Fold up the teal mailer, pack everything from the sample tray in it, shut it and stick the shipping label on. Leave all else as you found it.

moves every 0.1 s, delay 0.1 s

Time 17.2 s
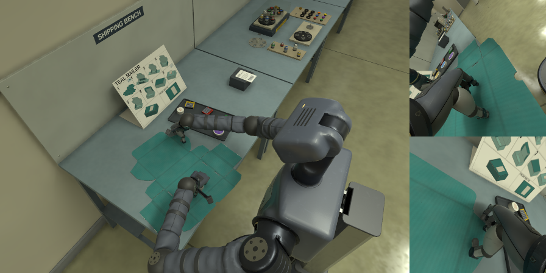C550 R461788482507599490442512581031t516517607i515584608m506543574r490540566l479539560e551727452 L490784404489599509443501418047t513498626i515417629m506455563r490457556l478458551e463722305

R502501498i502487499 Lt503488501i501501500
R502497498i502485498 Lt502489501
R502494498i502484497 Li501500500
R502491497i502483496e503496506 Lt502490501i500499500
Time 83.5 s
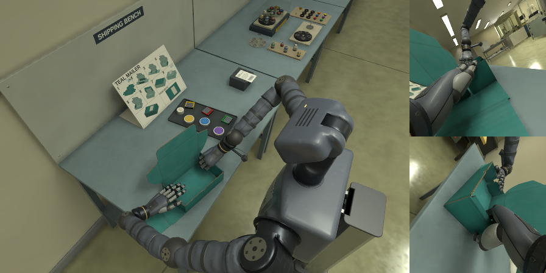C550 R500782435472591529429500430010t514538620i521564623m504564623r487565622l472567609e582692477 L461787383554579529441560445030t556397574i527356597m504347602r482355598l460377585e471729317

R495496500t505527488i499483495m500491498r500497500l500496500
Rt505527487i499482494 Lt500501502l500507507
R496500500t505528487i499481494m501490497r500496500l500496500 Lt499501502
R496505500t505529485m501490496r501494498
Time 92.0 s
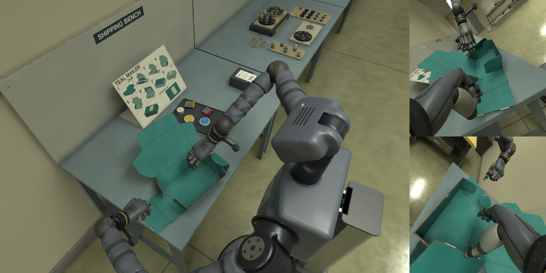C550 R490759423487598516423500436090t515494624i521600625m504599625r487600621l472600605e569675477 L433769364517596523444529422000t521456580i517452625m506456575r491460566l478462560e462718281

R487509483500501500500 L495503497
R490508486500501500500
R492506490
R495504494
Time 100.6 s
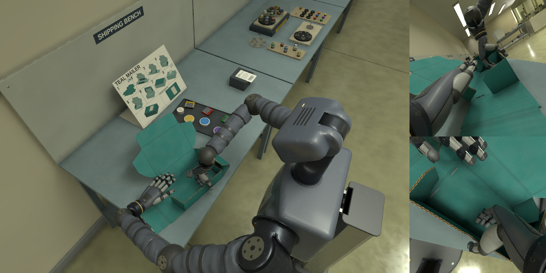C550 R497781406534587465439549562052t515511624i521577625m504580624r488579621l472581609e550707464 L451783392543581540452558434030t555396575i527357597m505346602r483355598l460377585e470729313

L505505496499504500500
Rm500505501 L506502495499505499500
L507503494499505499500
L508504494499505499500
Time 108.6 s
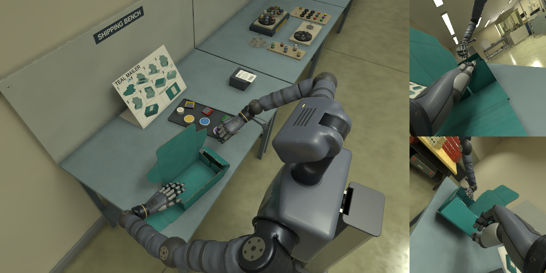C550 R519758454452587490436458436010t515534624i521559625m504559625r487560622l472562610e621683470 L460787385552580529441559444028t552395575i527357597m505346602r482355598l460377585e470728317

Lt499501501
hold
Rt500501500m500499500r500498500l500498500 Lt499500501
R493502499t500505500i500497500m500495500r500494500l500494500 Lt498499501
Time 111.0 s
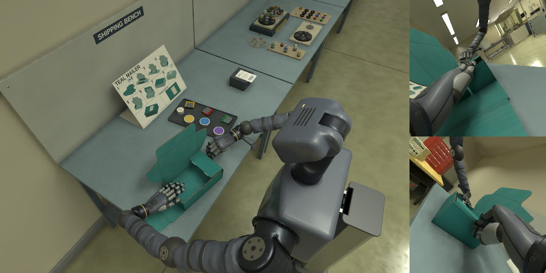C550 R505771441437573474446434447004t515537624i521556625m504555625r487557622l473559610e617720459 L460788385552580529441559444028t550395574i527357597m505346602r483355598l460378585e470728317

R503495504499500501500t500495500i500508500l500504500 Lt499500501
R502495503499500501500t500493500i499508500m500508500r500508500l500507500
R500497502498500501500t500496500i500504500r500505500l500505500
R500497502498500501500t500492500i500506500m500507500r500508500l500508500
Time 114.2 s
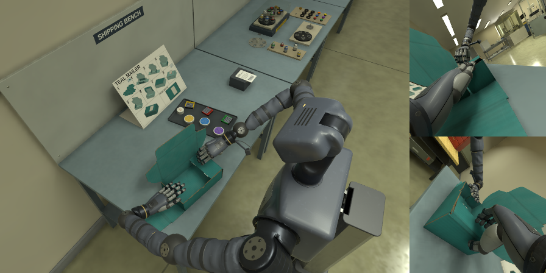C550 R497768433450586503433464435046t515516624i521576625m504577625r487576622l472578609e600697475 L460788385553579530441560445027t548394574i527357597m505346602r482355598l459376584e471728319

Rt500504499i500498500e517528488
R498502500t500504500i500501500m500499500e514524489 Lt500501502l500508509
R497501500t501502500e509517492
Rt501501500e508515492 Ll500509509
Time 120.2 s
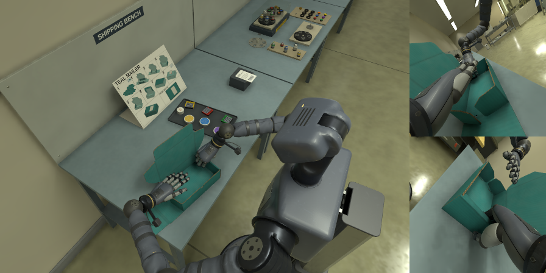C550 R496783438483597518429500430005t513539622i520558624m504559624r488560621l473560609e598730458 L464768389527591530441540430029t555396574i527357597m505346602r482355598l460378586e467727289

Rt499507498m500498499r500498500 L525468518498484522500t501501500e490481478
Rr500499500 L531472521498484522500e487479491
Rr500498500 L533481521499486520500t501500500
L533490520499487518500
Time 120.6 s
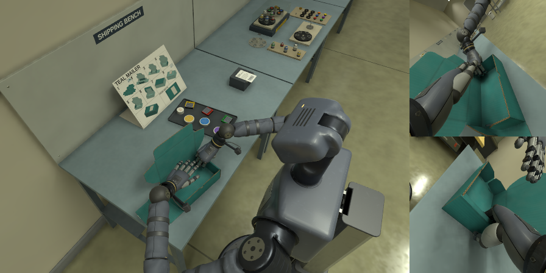C550 R496783438482597518429500430005t513539622i521559624m504559623r488560622l472560610e598730458 L475757396489595529449520416030t556397574i527357596m505346602r482355598l461377585e462720285

L529492519499490513500t499499500
L524492517500494507500
L516495511t499500500
L506499505
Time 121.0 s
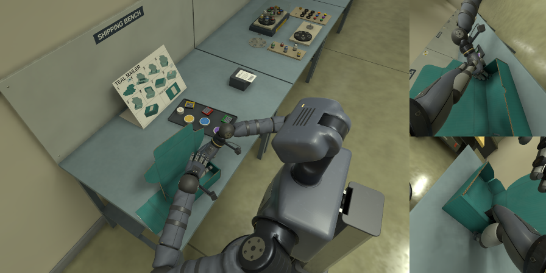C550 R496783438482597517429500430005t513539622i521559624m504559623r488560622l472560610e598730458 L486753403474593526456513411029t555396574i527357596m505346602r482355598l461377585e464724295

L500501501
hold
hold
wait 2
L499501501
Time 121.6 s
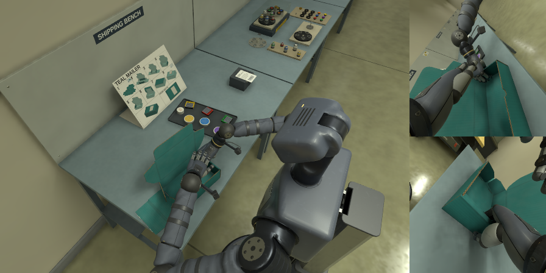C550 R496783438482597518429500430005t513539622i521558624m504559623r488560622l472560610e598730458 L486753403475593526456513411029t555396574i527357596m505346602r482355598l461377585e464724295

hold
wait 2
Lt501501501i499504505m500502502
Rt500508498i500493498 Lt502509507i493523520m499519515r500509508l500501502
Lt497522512i490554530m499572521r502545523l502521515
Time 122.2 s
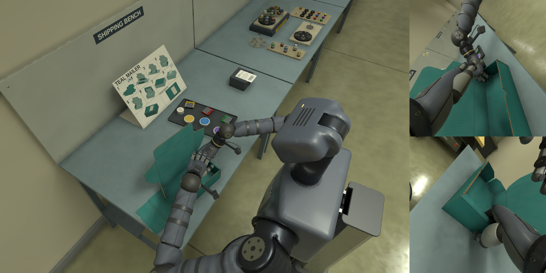C550 R496783438482597518429500430005t513539622i521558624m504559623r488560622l472560610e598730458 L485754403475593526456513411028t556397575i526359600m505348604r482356598l460377585e464724295

Lt487534512i492580522m501600488r505588506l510563514
Lt474542502i497566508m502580458r507589461l515578484
Rt500509497m500497500 Lt473538495i501538498m503534458r506553451l513555459
Lt481523494i501512498l509519463
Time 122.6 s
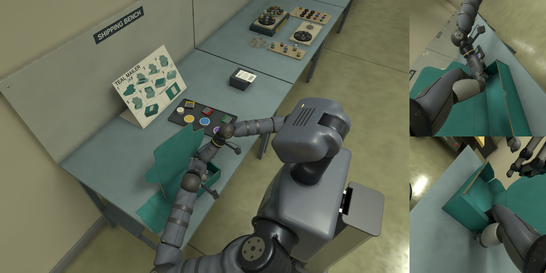C550 R496783438482597518429500430005t513539623i521558624m504559623r488560622l472560610e598730458 L485754403475593526456513411000t537437586i516441627m506454588r489456588l471454587e464724295

Lt490511496m500502493r500502492
Lt497502498i500503499m500501495r500500494l501500495
L506503506500500499500t498502499i500504499
L516506515501501496500i500504499
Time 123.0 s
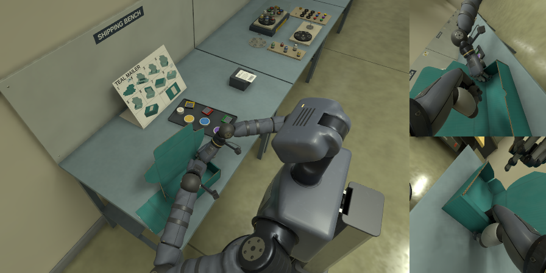C550 R496783438482597518429500430005t513539623i521558624m504559624r488560622l472560610e598730458 L486754403475593526456513411000t523454581i517450625m506457575r490460568l478461560e465725296

Rt501509497r500499500l500498499 L526509525502502492500
L534513533503502486500i500501500
L538514535503503485500
Rm501497499l500500501 L535513533503502487500
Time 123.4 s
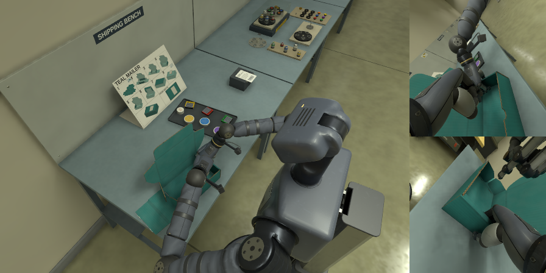C550 R496783438482597518429500430005t513539623i521558624m504559624r487560622l472559609e598730458 L499758415490595530456523413000t522456581i517452625m506457575r490460566l478461559e471731307

L525512524502501491500
L512513511
Rl500498499 L502513502
L499513499501500500500
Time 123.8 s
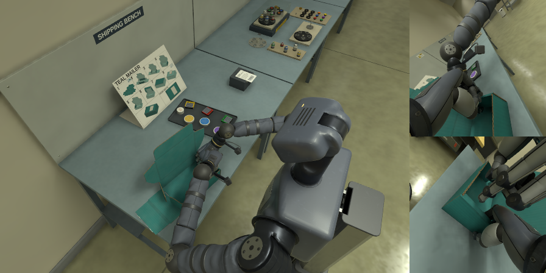C550 R496783438482597517429500430005t513539623i521558624m505559624r487560622l472560610e598730458 L509764423501595531457529414000t522456581i517453624m506457575r490460566l478461559e475735312

L499512499
L499510500
L499512499
L498515499i500498501
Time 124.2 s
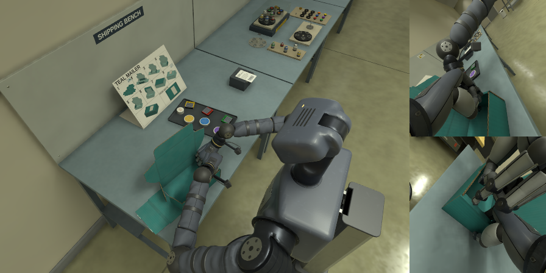C550 R496783438482597518429500430005t513539623i521558624m505559624r487560622l472559609e598730458 L508766423501594534457531415000t522456581i517453624m506457575r490460566l478461559e476736311

L497517499
L497520498
L496521498
L496521498
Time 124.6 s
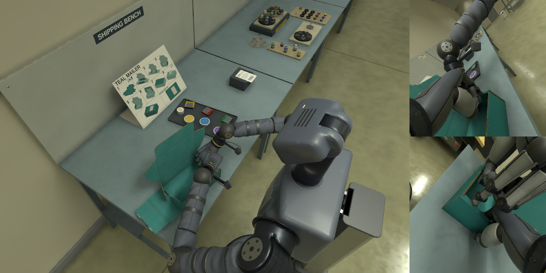C550 R496783438482597518429500430005t513539623i521558624m505559624r487560622l472559609e598730458 L509766423501594535457532416000t522456581i517451625m506457575r490460566l478461559e476736311

Rt501510496i499492497m500496498l501500500 L496521499
hold
Li500503499
hold
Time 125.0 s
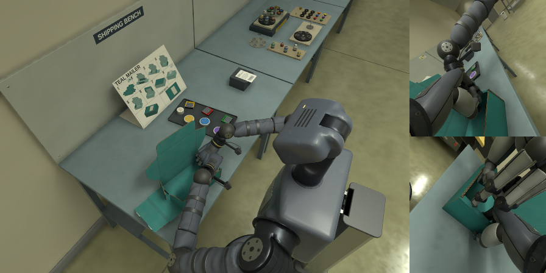C550 R497783438482597518429500430005t513538623i521558624m505559624r487560622l473559609e598730458 L509766423502593535457533416000t522456581i517449625m506457575r490460566l478461559e476736310

Li500504499
Rt501505499i500496499m500498500 Li501505498
Rt500501500i500500501m500500501r500501500
Rt500498500i500501500m500501500r500502500l500502500 Li500502499
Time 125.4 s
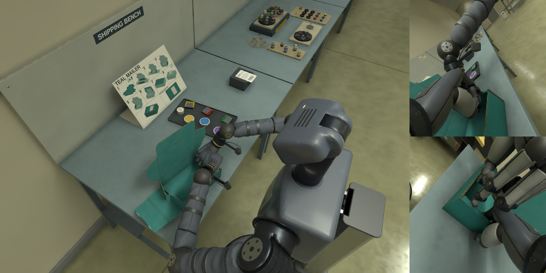C550 R496783438482597518429500430006t513538623i521559625m504559625r487560622l473559609e598730458 L509767423502593536457533416000t522456581i517452624m506457575r490460566l478461559e476736310

Rt500499500m500501499 Li500501500
hold
hold
hold
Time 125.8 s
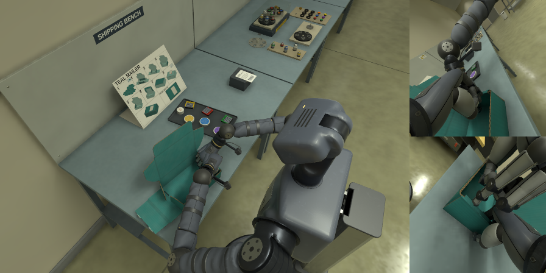C550 R497783438483597518429500430009t512537623i521560625m504561624r487561622l473561609e598730457 L509766423502594535457533416000t522456581i517451625m506457575r490460566l478461559e476736310

hold
hold
hold
R498502503 Li501504499
hold
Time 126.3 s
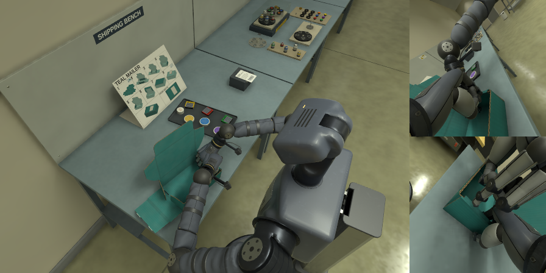C550 R497783438483597518429500430009t512537623i521560625m504561624r487561622l473561609e598730458 L509766423502594535457533416000t522456581i517451625m506457575r490460566l478461559e476736310

hold
Li501505498
Ri500500499
hold
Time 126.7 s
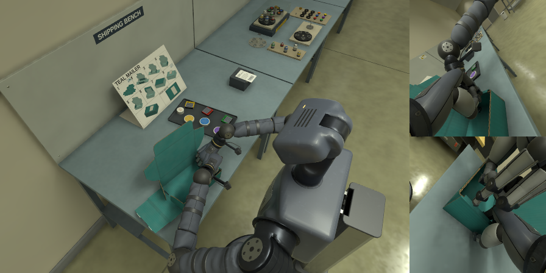C550 R497783438483597518429500430009t513537623i521560625m504561624r487561622l473561609e598730458 L509766423502593536457533416000t522456581i517451625m506457575r490460566l478461559e476736310

L497518499i501506498
Rt500496500i500504500m500504500r500504500l500504500 L498514499
Rt501491501i500508501m500508501r500508500l500509500 L499507500
Rt502491501i500509501l500509500 L500500501i501504498
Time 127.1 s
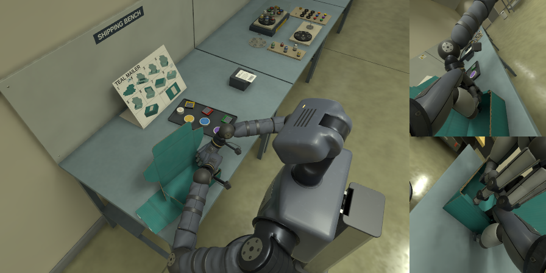C550 R496784438483597518429500430013t513535623i521563624m504563624r487564622l473563609e598730458 L508766423501594534457532415000t522456581i517453624m506457575r490460566l478461559e476736311

Rt502493501i500508501m500503501 L500499501
Ri500507501l499502500 L500499500
Rr500500499 Li500502499
R500501500i501504501
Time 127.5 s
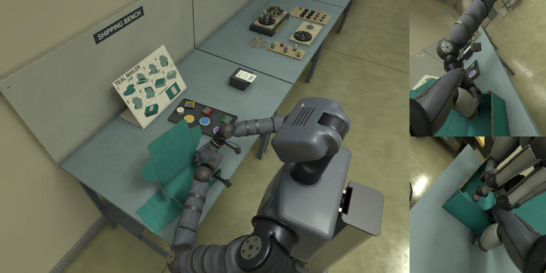C550 R496784439483597517429500430028t515526624i521570625m504568625r487569622l473570609e598730458 L508766423501595532457529414000t521456580i518456623m506457575r490460566l478461559e476736312

Ri501502501 Li500499500
Rt500499500
Rt500496500i500504501m500503500r500503500l500503500 L499498499i500498501
L494489493
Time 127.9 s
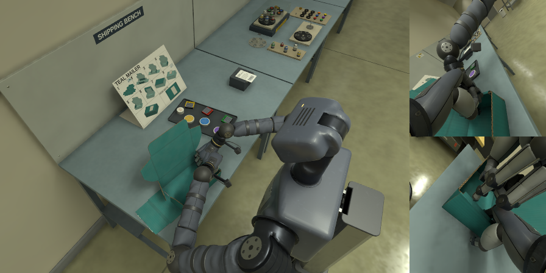C550 R496783439483597517429500430029t515526624i521571625m504568625r487569621l472571609e598730458 L508766423501595532457529414000t521457580i518456623m506457575r490460566l478461559e476736312

R500501499t501496500i500506500m500505500r500504500l500505500 L487480484
R499495499t501489500i500516500m500512500r500511500l500511500 L475479474499502499500i499498501
R499489499t500481500i500526498m500518500r500516501l500518499 L463484466499503498500
R499481499t500476500i500524499m500523500r500520501l500521496 L457490463499503498500
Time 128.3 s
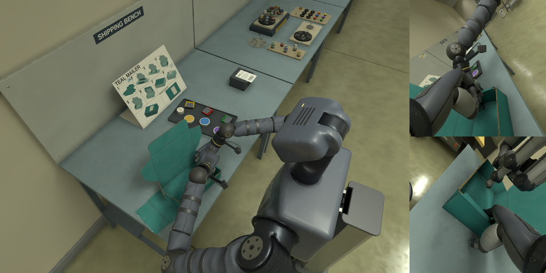C550 R496782439483597517429500430050t515516624i521583626m504578626r487579621l472581610e598729458 L500758415502595532456529415000t522456581i517453624m506457575r490460566l478461559e468729301

R499477498t500482500i500512500m500517500r500518500l500515495 L456495463498503498500
R499475498499501499500i500502501l500507497 L456496463498504498500
R499475498499502499500 L456497463498504497500
R498476497t500499500 L455497464498503497500
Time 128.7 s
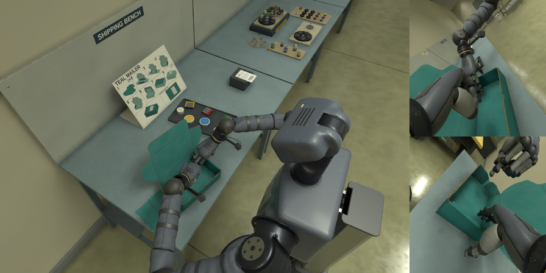C550 R496772438484597517428500431090t515495624i521600626m504598626r487599622l472598606e597727460 L481755398506595529453529417000t522456581i517453624m506457575r490460566l478461559e463721285

R498477495500501499500i500499500m500501500 L455498464498503498500
R497478492499502499500 L455503465498504498500
R496480488 L455508466498504497500
R493486483499501500500 L456515469498504497500
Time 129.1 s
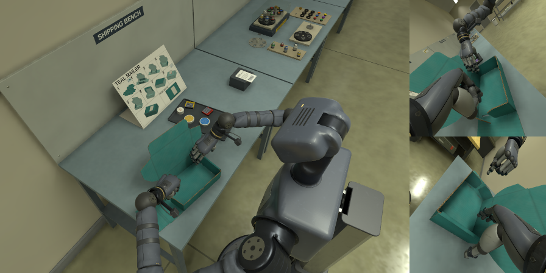C550 R495762435485597517426500433090t515494624i521599626m504599626r487600622l472599605e594726462 L461756383511596527449528419000t522456581i517453624m506457575r490460566l478461559e463717276

R491492480499502499500 L456522471498504498500
R489499480 L457525472498503498500
R487504480500501500500 L458525473498502499500e496498509
R486508481500501500500 L466521478
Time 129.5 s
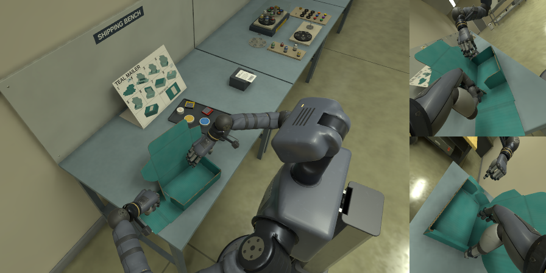C550 R490759427486598516425500434090t515494624i521599626m504599626r487600622l472599605e586731458 L441765370516596524447529420000t522456581i517453624m506457575r490460566l478461559e462718278

R486509482e483509491 L476515485
R489507486 L488508492
R493505490
R497503495499501500500
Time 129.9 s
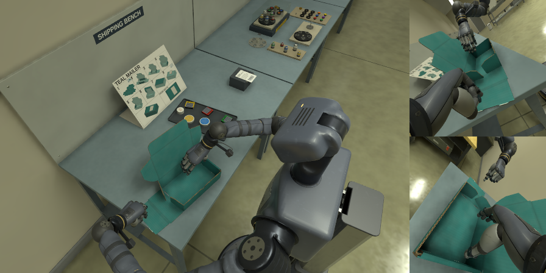C550 R485762420487598516424500435090t515494624i521599626m504599626r487600622l472599605e580734455 L432770364516596523446528421000t522456581i517453624m506457575r490460566l478461559e462718280

hold
R500500500500500500500
hold
hold
hold
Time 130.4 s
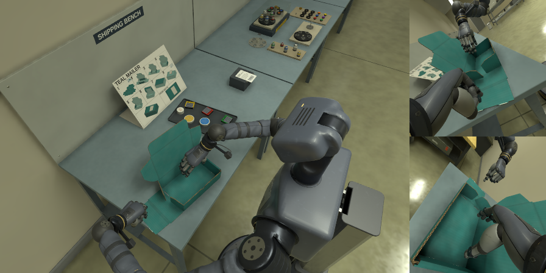C550 R484763419487598516424500435090t515494624i521599626m504599626r487600622l472599605e579735455 L433770364516596523446528420000t522456581i517453624m506457575r490460566l478461559e462718280

R501500500
R502499499 L500499500
hold
hold
hold
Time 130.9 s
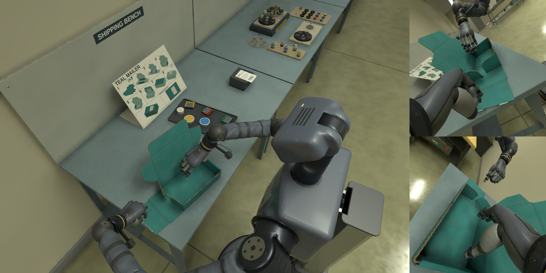C550 R485763419487598516424500435090t515494624i521599626m504599626r487600622l472599605e580734455 L433770364516596523446528420000t522456581i517453624m506457575r490460566l478461559e462717280

Li500498501
Lt499500509i498487503
Lt497512533i497469505
Lt495539542i498458502
Lt495550530i498462498l501500500
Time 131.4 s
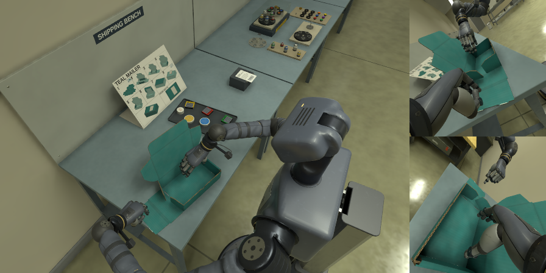C550 R485763419487598516424500435090t515494624i521599626m504599626r487600622l472599605e580734455 L433770364516596523446528420013t518469614i515423629m506457575r490460566l478461559e462717280

Lt497541510i500471495
Lt499521499i501483496
Lt500509498
Lt500504499
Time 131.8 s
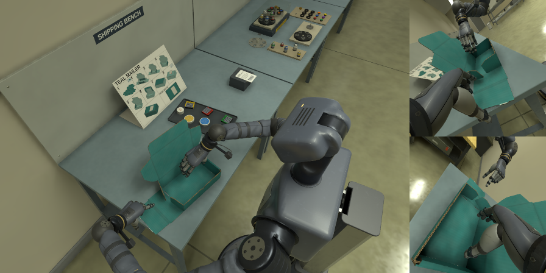C550 R485763419487598516424500435090t515494624i521599626m504599626r487600622l472599605e580734455 L433770364516596523446528420069t515510624i515395624m506457575r490460566l479461559e462717280

hold
R501500499499502499500t500494499i500506499m500507500r500507500l500505497 L502499502501502498500t500497501i500501500
R506500495496507497500i500507499 L507498509505506492500t500485503i500513503m500500498r500499498l500500499
R511500491493512495500t500495499 L511497516509510487500t500498501i500502501m501500500r500499500l500499500
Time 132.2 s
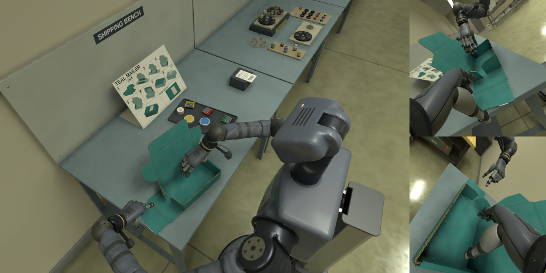C550 R486763417489598514421500439096t515490624i521605625m504605626r487605622l473601604e580735454 L434770366522594525445533424064t515507625i516399625m506457574r490460566l479461559e462718284

R514501489491515493500e507518482 L512497520511512484500
R516500488490517492500e506528467 L512496521512513483500m500500501r500500501l500500501
R517501486490519491500e505540444 L509497515509510488500
R518503485489520490500e503544423
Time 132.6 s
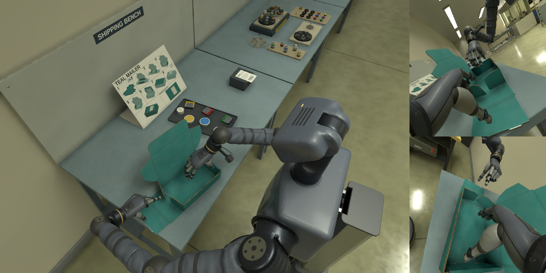C550 R493763412502600500408502461096t515488623i521604625m504606626r487606622l473602604e583747439 L440768374547582533443557441066t515509624i516398625m506457574r490459566l478461560e461720304

R519510485492515492500e507533429
R516518486e515516457 L500499497500500500500
R511524491e518506478
R507526495e516505477 L500500502
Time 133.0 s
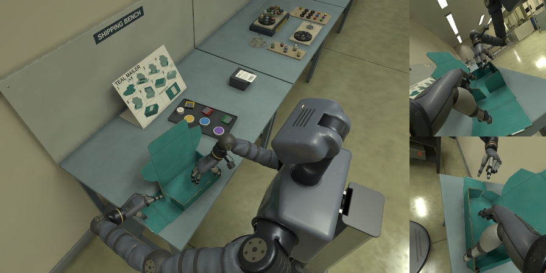C550 R500770406509599492404506473096t515488623i521604625m504606626r487607622l473602604e589756418 L440767374548581534443558442067t515509624i516398625m506457574r490460566l478461560e461719305

R505523496e512505478
R504518496500500500500e510503487
R503516497
R501518499
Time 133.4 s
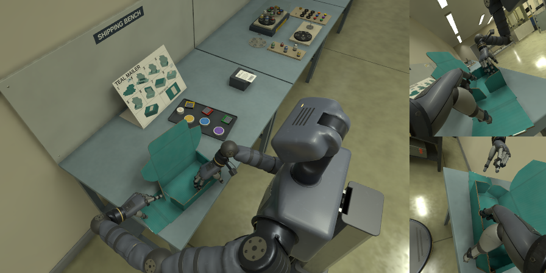C550 R502779404509599491404506473096t515488623i521604625m504606626r487607622l473602604e593758411 L440767374548581533443558442067t515509624i516398625m506457574r490460566l478461560e461719305

R500517500
R500514501
R501508500
hold
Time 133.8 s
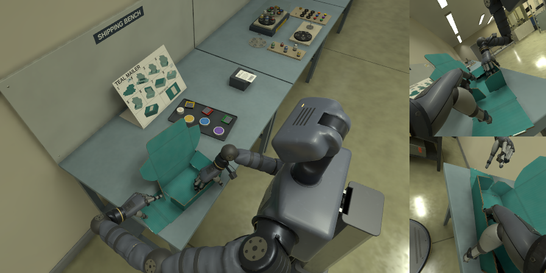C550 R502783404507599491404504473096t515488623i521604625m505606625r487607622l473602604e596758410 L441767374548581533443558442067t515509624i516398625m506457574r490460566l478461560e461719305

R500507500
Rm499501501
hold
hold
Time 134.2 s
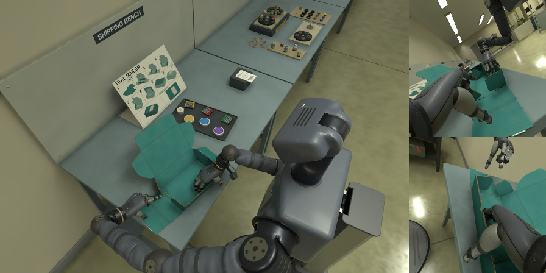C550 R501783404505599492404503473096t515488623i521604625m504605625r487607622l473602603e596758410 L441767374548581533443558442067t515509624i516398625m506457574r490460566l478461560e461719305

Rm499503501
L498501501
hold
Rm499504501
hold
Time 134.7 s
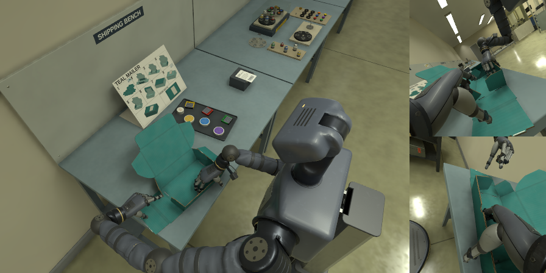C550 R501783404505600492404503473096t515488623i521604625m504605625r487607622l473602603e596758410 L441767374548581533443558442067t515509624i516398625m506457574r490460566l478461560e461719305

hold
Lt501499500
Rm499505500 Lt523485502i501494498m500499509r500500502
Lt551456493i505477489m498483537r499498524l501502507
Rm498505500 Lt556429474i509463476m497436549r495464551l495487535
Rm498506500 Lt527416456i509468475m498402522r493411538l484448542
